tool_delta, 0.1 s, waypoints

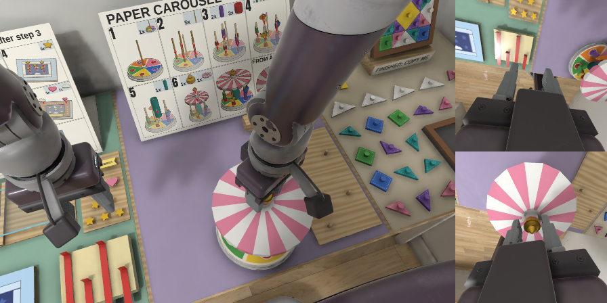R 59 487 212, 0 100 0, 72 0 70, 38. L -206 439 171, 0 100 0, 95 0 31, 46. Base. Camera 1469, 0 86 52, 100 0 0

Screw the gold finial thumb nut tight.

R500501500500501446500 L500500500500500500500 B500500500
